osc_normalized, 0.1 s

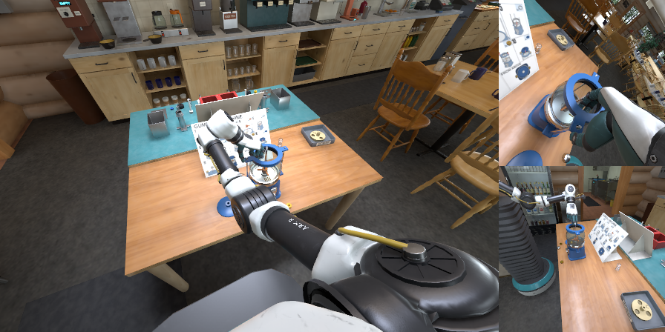R 564 -271 275, -8 2 -100, -5 -100 -2, 44, tips 15 17 124, 24 76 125, 6 75 125, -10 43 56, -22 42 51. Base. Head -25 48. Camera 63 -35 840, 61 -28 -74, -42 -91 0

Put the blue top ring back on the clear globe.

[0.000, 0.000, 0.000, 0.000, 0.000, 0.000, 0.40, 0.000, 0.000, 0.000, 0.000, 0.000, 0.000, 0.000, 0.000, 0.000, 0.000, 0.000, 0.000, 0.000, 0.000, 0.000, 0.000, 0.000, 0.000, 0.000, 0.000]
